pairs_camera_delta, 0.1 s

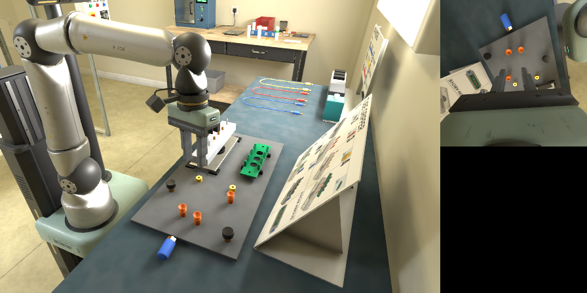R -57 26 609, -1 90 43, -76 -28 58, 34. Camera 529, 2 -84 -54

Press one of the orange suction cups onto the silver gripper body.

position x=-10 y=+15 z=+5 rotation rx=+0.8 ry=+8.3 rz=+4.7
